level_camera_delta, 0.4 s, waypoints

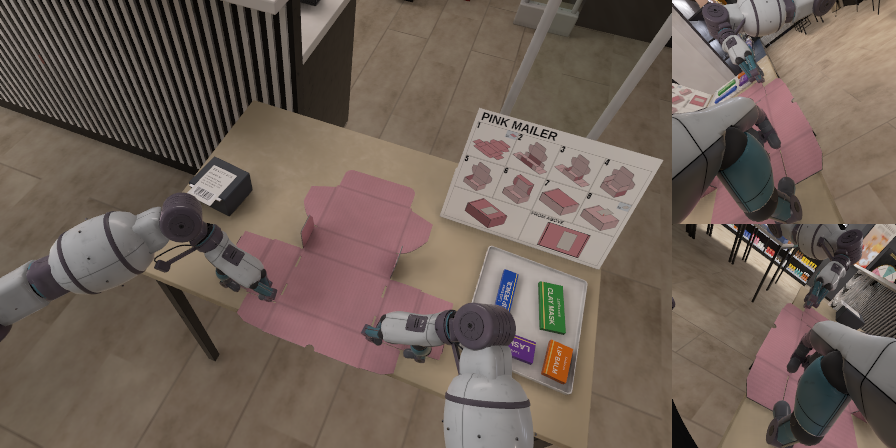R 151 957 323, -8 100 4, -93 -9 37, 29, tips 24 24 133, 25 93 136, 9 54 93. L -172 959 450, 8 100 -3, -93 9 36, 30, tips 24 -24 133, 24 -93 135, 8 -54 93. Base. Camera 993, 2 83 56, 100 -3 0

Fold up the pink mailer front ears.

R497506488499500500501t500500500i500500500m500500500 L494506489499501501501t500501501i500500500m500500501 B500500500
